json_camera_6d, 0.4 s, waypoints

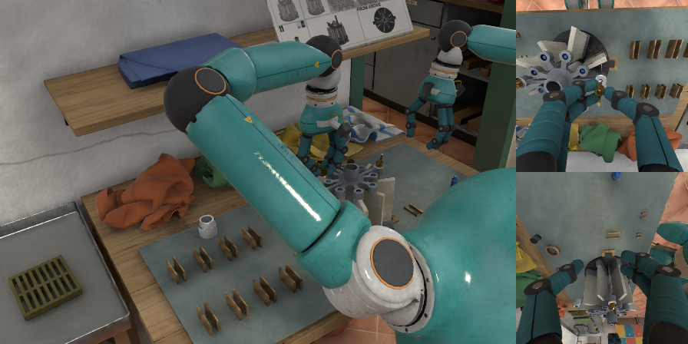R 391 -83 1142, -16 90 41, 51 43 -75, 53, tips 0 -36 145, 12 35 146, -12 35 146. L 128 -7 975, 6 85 53, -89 28 -35, 5, tips 0 11 145, 12 -12 146, -12 -11 146. Base. Camera 753, -6 -85 -53
{"right": {"position": [0.391, -0.083, 1.142], "rotation": [0.844, -0.089, 0.529, 0.512, 0.427, -0.745], "gripper": 0.053, "thumb": [0.000, -0.036, 0.145], "index": [0.012, 0.035, 0.146], "middle": [-0.012, 0.035, 0.146]}, "left": {"position": [0.128, -0.007, 0.975], "rotation": [0.444, 0.450, -0.775, -0.894, 0.283, -0.348], "gripper": 0.005, "thumb": [0.000, 0.011, 0.145], "index": [0.012, -0.012, 0.146], "middle": [-0.012, -0.011, 0.146]}, "base": [0.000, 0.000, 0.000]}

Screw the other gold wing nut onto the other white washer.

{"right": {"position": [0.390, -0.083, 1.142], "rotation": [0.846, -0.086, 0.525, 0.508, 0.427, -0.748], "gripper": 0.054, "thumb": [0.000, -0.036, 0.145], "index": [0.012, 0.036, 0.146], "middle": [-0.012, 0.035, 0.146]}, "left": {"position": [0.126, -0.002, 0.979], "rotation": [0.444, 0.450, -0.775, -0.894, 0.283, -0.348], "gripper": 0.000, "thumb": [0.000, 0.005, 0.142], "index": [0.012, -0.008, 0.145], "middle": [-0.012, -0.007, 0.145]}, "base": [0.000, 0.000, 0.000]}
